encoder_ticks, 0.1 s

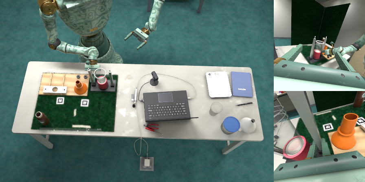R joints 17 16 -55 96 -12 -99 117, 468 -162 77, 77 -40 -50, -46 -89 0, 15. L joints 73 71 -115 107 -130 -54 35, 409 196 255, 37 -93 2, -93 -37 1, 110. Torso joints 341. Base. Camera 1413 -251 1801, -38 18 -91, 44 90 0
2240,2234,1422,3142,1909,924,3385,15,2881,2853,737,3267,564,1436,2446,110,341,0,0,2048

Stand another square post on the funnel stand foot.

2248,2234,1408,3117,1907,935,3403,0,2880,2852,737,3266,564,1435,2446,110,341,0,0,2048
